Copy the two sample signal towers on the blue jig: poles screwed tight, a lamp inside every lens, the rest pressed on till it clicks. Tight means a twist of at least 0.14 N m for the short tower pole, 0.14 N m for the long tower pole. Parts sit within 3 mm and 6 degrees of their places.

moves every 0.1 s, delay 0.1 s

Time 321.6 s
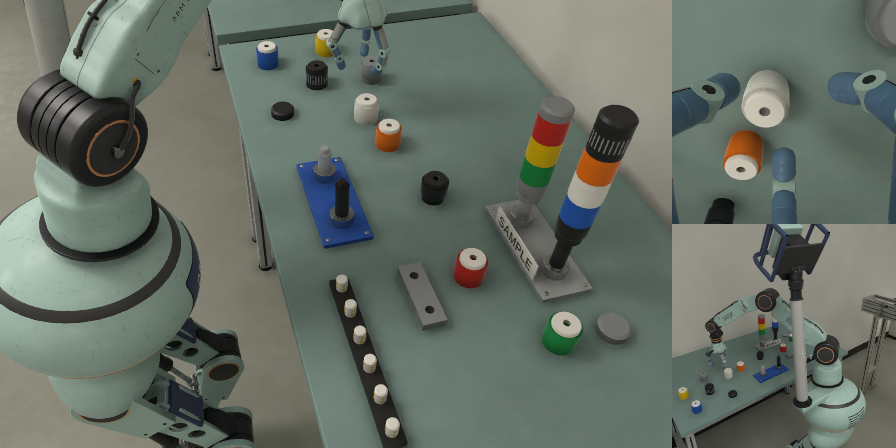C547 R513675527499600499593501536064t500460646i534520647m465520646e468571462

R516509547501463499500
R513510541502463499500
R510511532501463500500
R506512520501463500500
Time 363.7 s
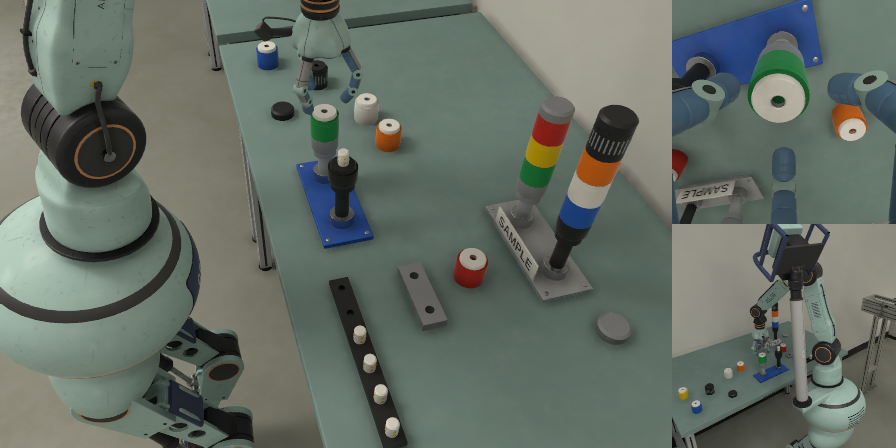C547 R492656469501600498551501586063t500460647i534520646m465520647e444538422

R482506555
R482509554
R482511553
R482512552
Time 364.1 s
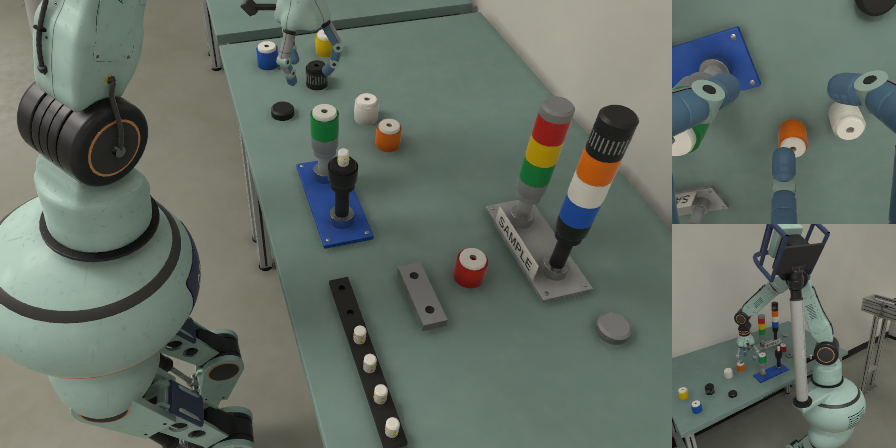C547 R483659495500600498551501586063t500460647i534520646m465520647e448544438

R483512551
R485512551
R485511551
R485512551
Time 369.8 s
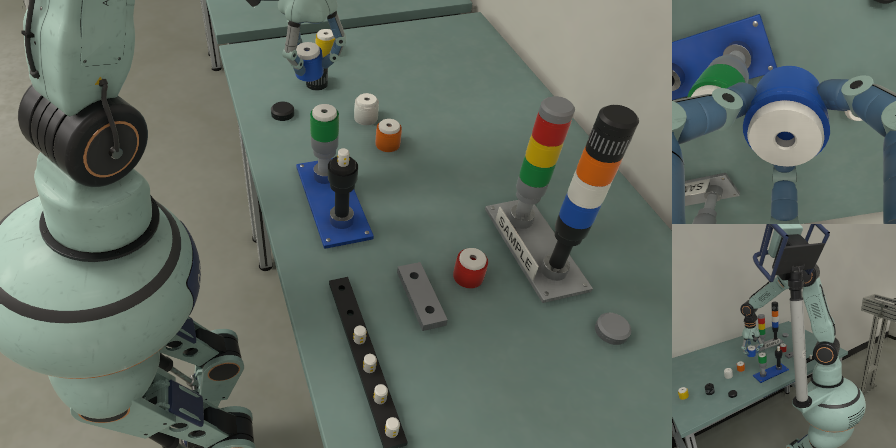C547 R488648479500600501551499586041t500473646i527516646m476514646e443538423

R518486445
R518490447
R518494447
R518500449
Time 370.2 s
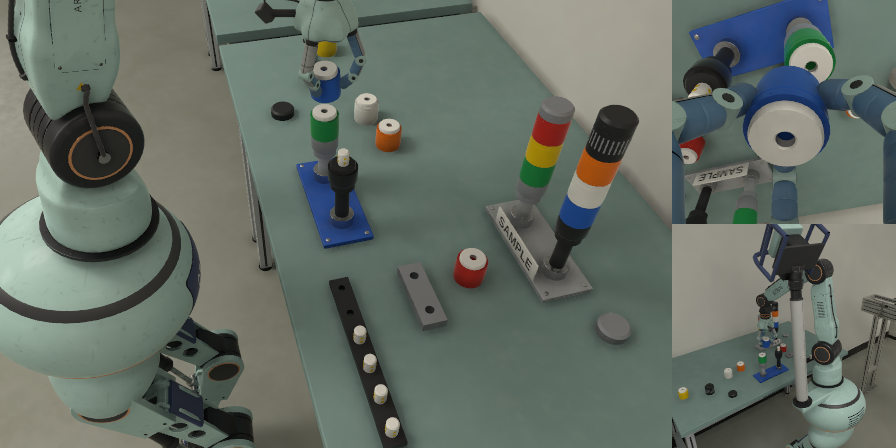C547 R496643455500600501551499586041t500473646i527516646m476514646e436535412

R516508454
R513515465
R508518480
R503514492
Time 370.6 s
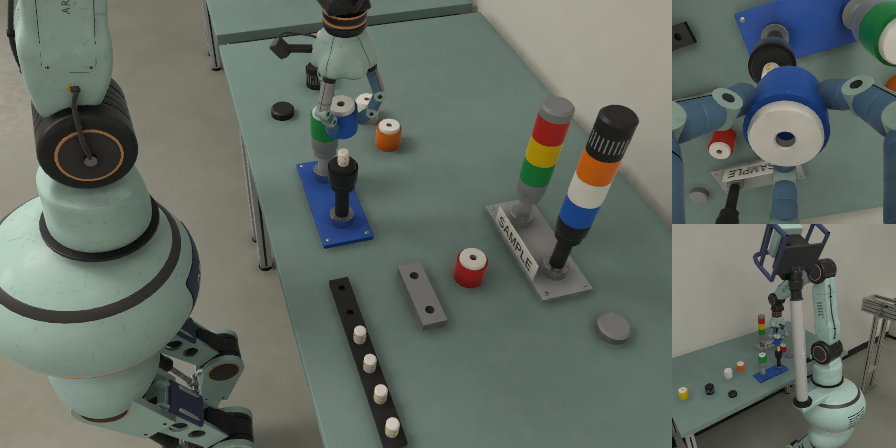C547 R502647437500600501551499586041t500473646i527516646m476514646e435535410

hold
R500501500
R500500500
hold
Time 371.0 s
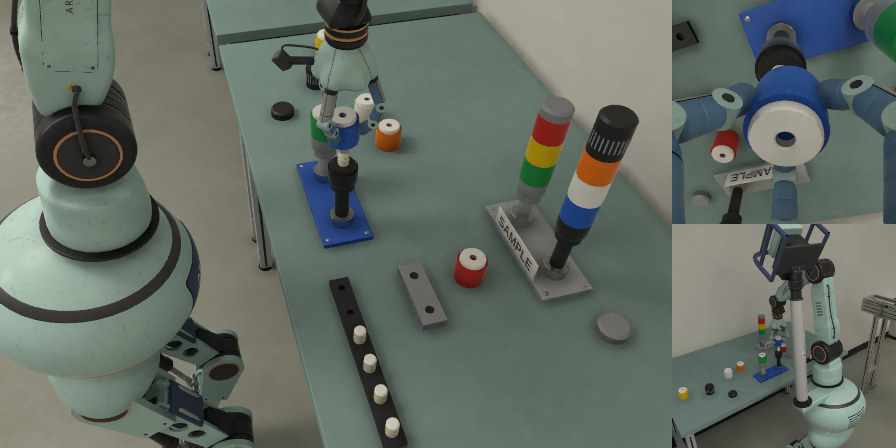C547 R502650436500600500551500586041t500473646i527516646m476514646e437535411

R500504499499500501500
R500510498497500502500
R500514498496500503500
R501515498496500503500
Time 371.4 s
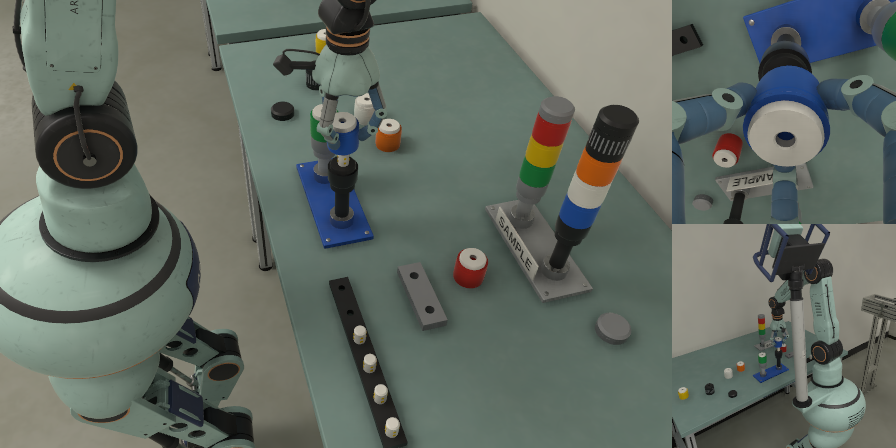C547 R502652436498600498551503586041t500473646i527516646m476514646e439536412

R501515498497500502500
R500514499
R500512500
R500508500
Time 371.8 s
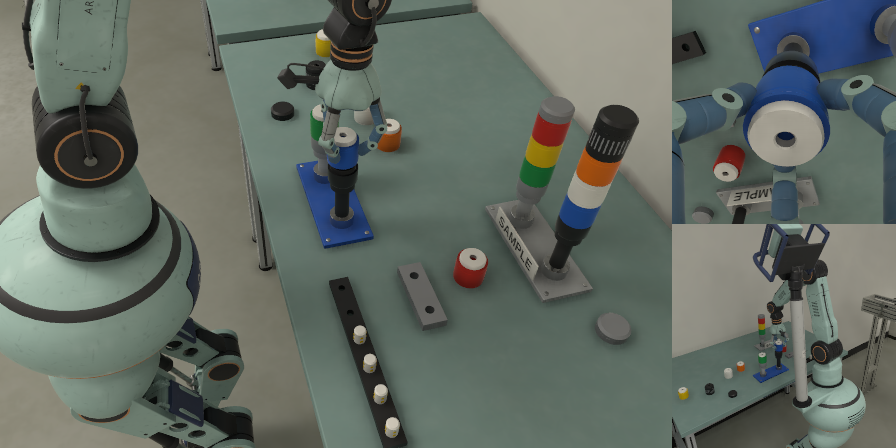C547 R502659435495600494551507586041t500473646i527516646m476514646e446537414

R501506500
R501505500
R501505500
R500506500
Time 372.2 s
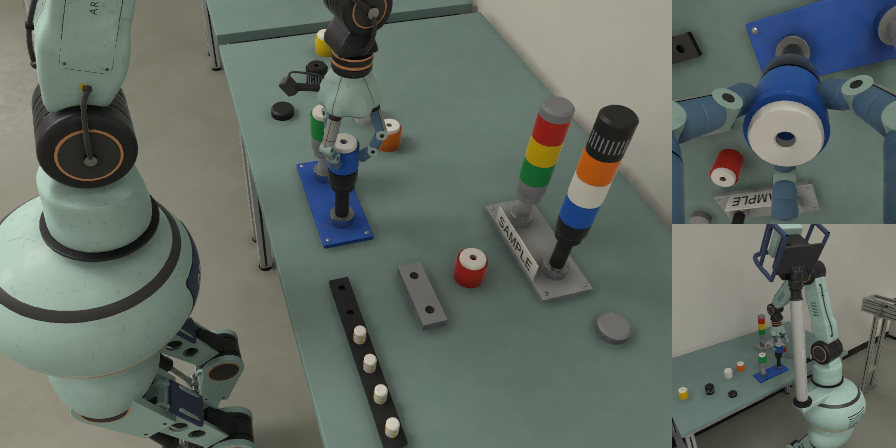C547 R503662435496600494551507586041t500473646i527516646m477514646e448538415

R499505500
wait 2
Rt500517493i477486490m521488490
Rt500501500i499500500m501500500
R500503499t500498500i502501500m498501500
R500501499t500496500i503502500m497502500
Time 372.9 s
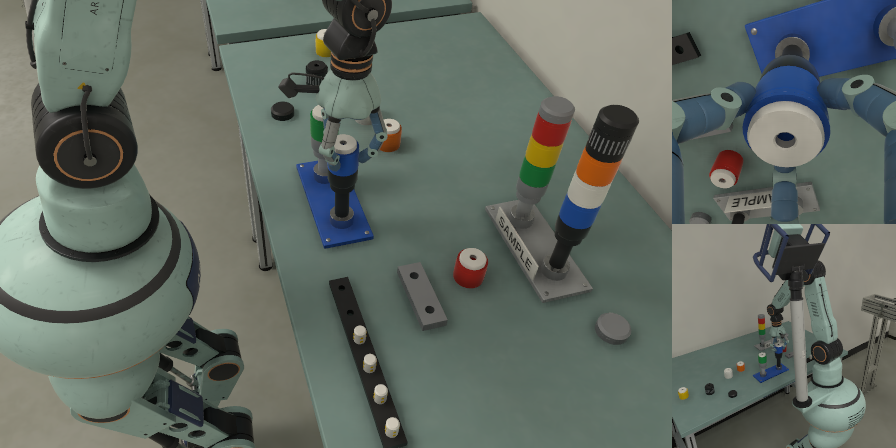C547 R503662435496600494551507586044t500471646i528516646m475515646e448538415

R499493500t500490500i507504500m491505500
R499481500501500499500t500489500i508504500m490505500
R499466497502500499500t500493500i504502500m493503500
R499457491502500499500
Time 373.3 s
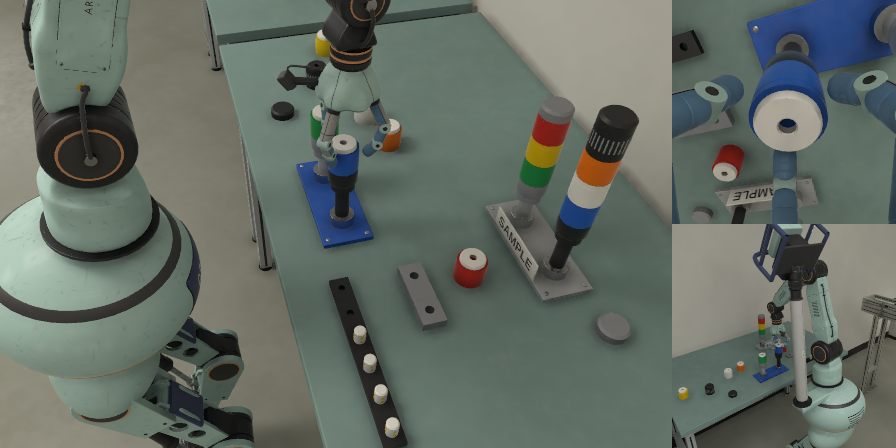C547 R502654435497600496551505586064t500460646i536520646m466520646e442536413

R502465479i499500500
R506481467501500499500
R506499459501500499500
R504512456501500499500
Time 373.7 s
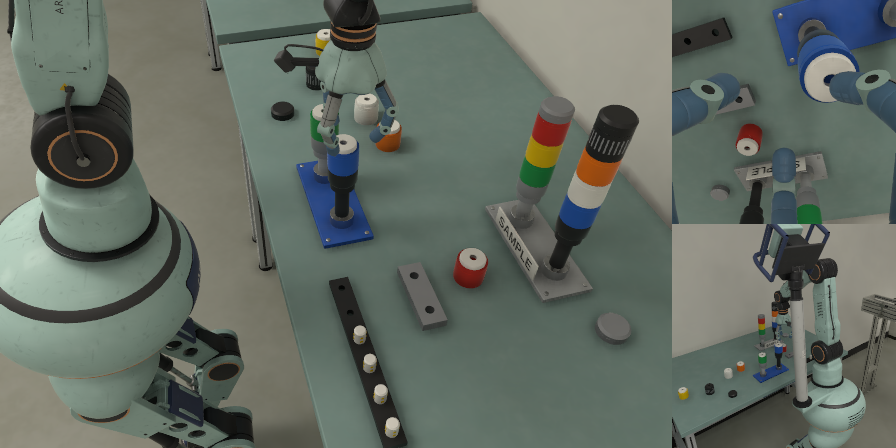C547 R504645424498600498551502586064t500460646i535520646m465520646e435534409

R505519453501500499500
R505523452501500499500
R504526454
R503529456
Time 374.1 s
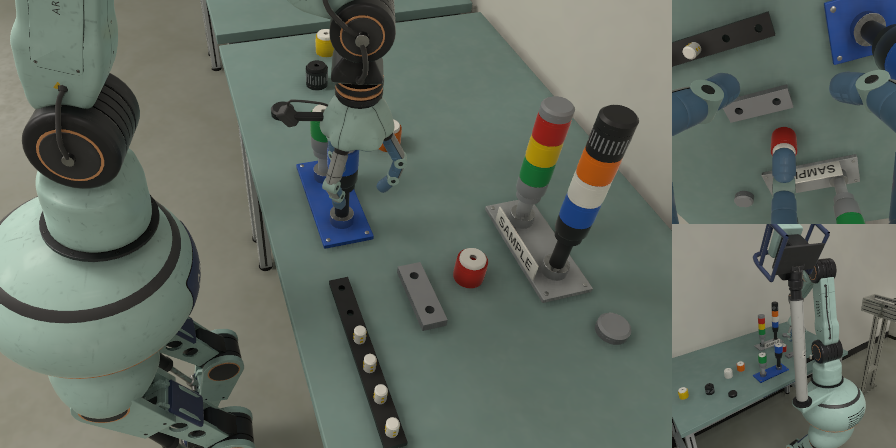C547 R506653404499600501551499586064t500460646i535520646m465520646e438535408

R502532458
R502534458
R503538461
R503540465
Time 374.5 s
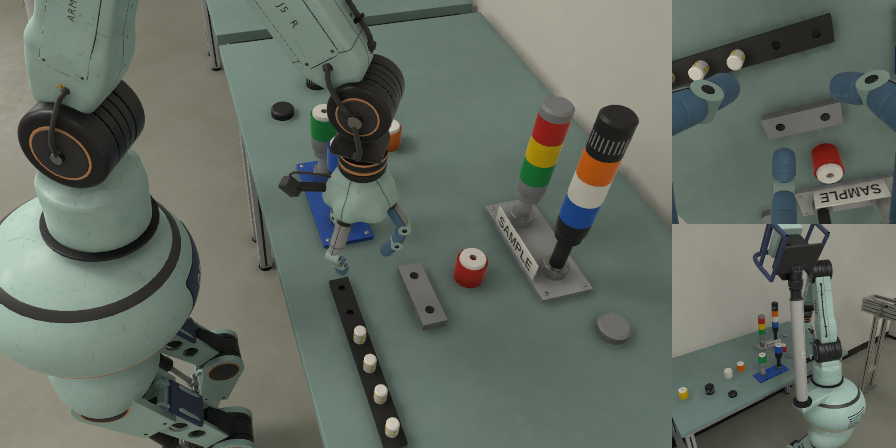C547 R507669384499600501551499586064t500460646i535520646m465520646e454540401

R502539471
R501535477
R501528486
R501519494
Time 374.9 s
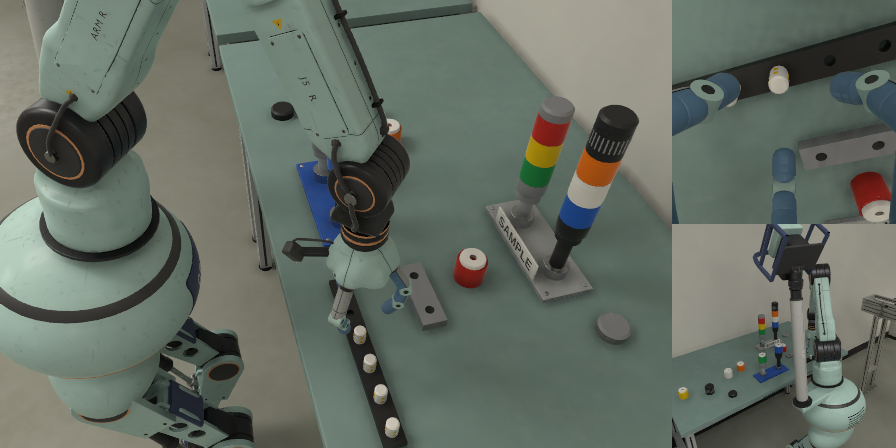C547 R508683374499600501551500586064t500460646i535520646m465520646e465546395

R500510498
hold
hold
hold
R502507502t500505501i495497500m504497501
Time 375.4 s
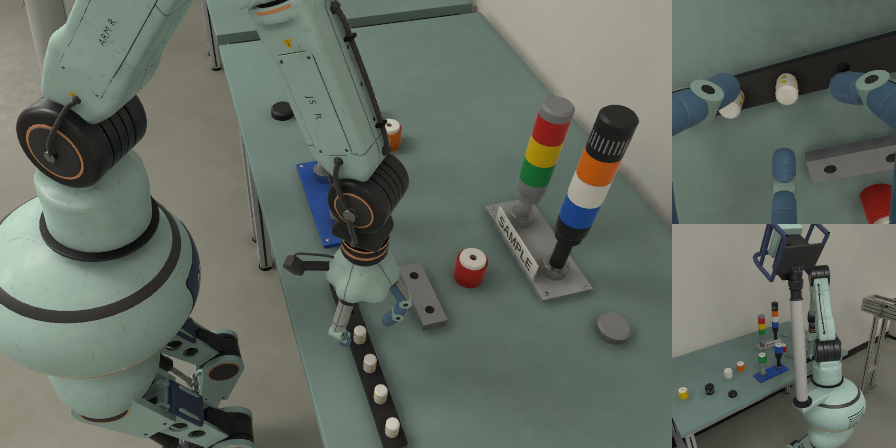C547 R508686373500600500551500586064t500460646i535520646m465520646e469549393

R503515504t500511501i490494500m510494501
R503519503t500511500i490494500
R502518501t500511500i490494500m510494500
R500515500t500509497i490494497m511494496
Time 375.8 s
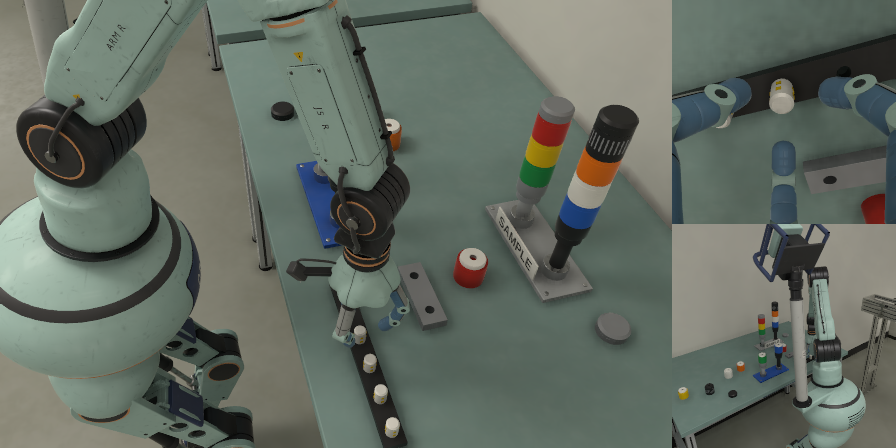C547 R509692374499600500551500586047t500470647i527516647m473516647e473552392

R499511499t500504500i497498500m504498500
Rt500509497i489494495m512493495
Rt500517492i479488488m522488488
R500500500t500503499i495497499m505497499
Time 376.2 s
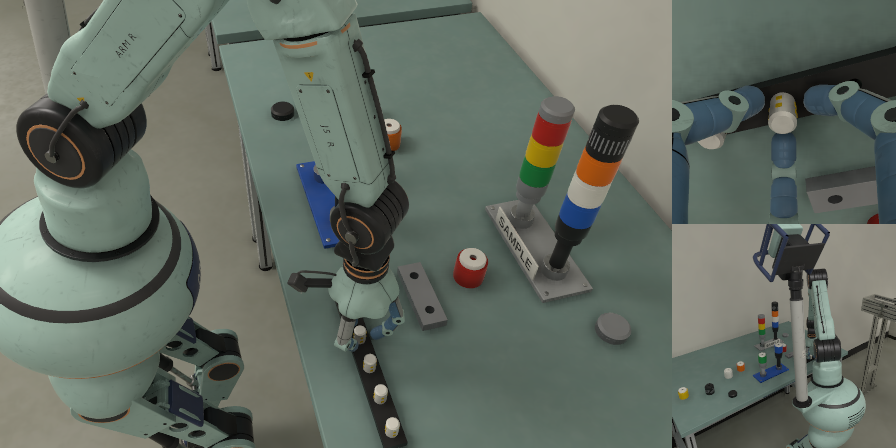C547 R509696374500600500551500586027t500478645i519511645m482510645e477555391

Rt500492504i508505505m490506505
Rt500497502i502502502m498501502
Rt500513494i484491491m517490490
Rt500527484i469482476m533481475
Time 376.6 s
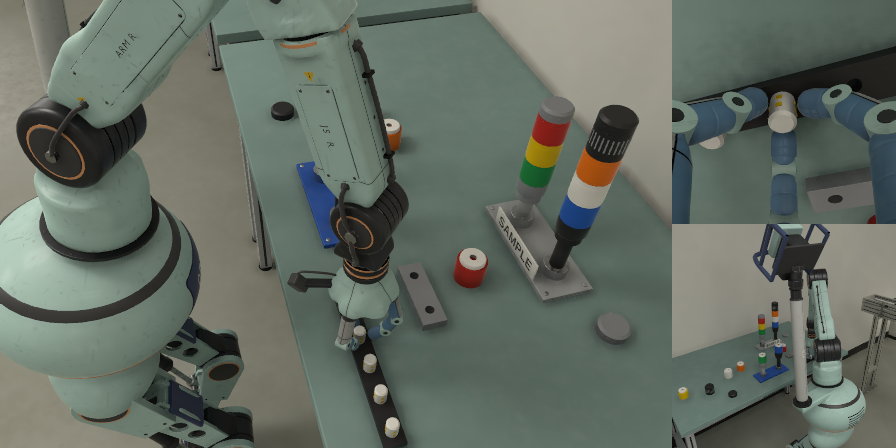C547 R509696374500600500551500586024t500479646i517510645m483510646e477555391

Rt500496502i504502503m496503503
Rt500507497i491495496m509495496
Rt500519489i477487484m523487483
R500499500t500527482i469482472m532482471
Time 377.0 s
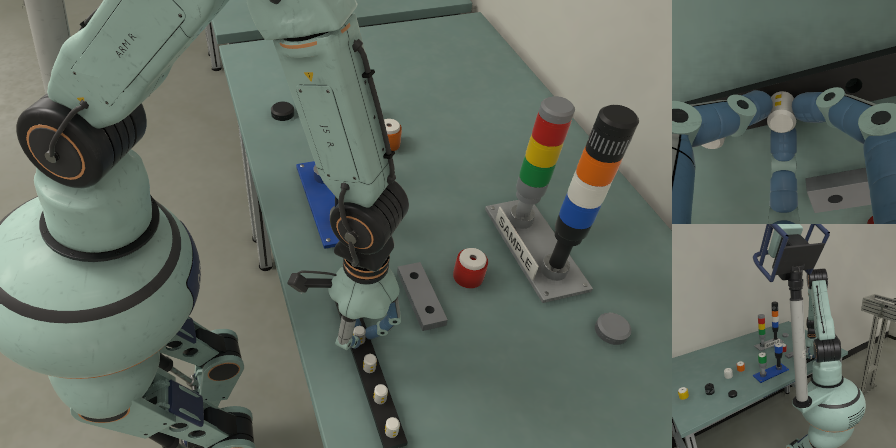C547 R509696374500600500551500586013t500484644i512507644m489506644e477555391

R501490500t500526483i470482473m530483472
R501478501t500525484i470483474m530483473
R501463502
R500452504
